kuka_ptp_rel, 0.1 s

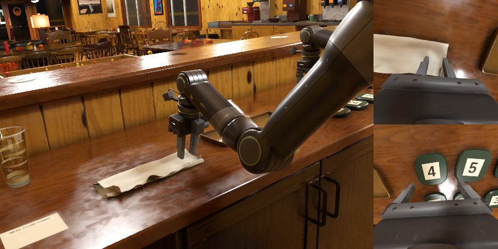R joints 54 25 46 21 -102 -4, 677 -371 75, 0 0 -100, 0 -100 0, 110. L joints 34 14 81 12 -102 11, 621 276 26, 21 2 -98, 8 -100 -1, 35. Torso joints 800. Camera -162 820 422, 78 -55 -31, -59 -80 -7

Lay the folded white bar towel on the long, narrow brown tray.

L: PTP_REL {A1 -0.17, A2 -0.15, A3 -0.35, A4 -0.16, A5 0.51, A6 -0.09}
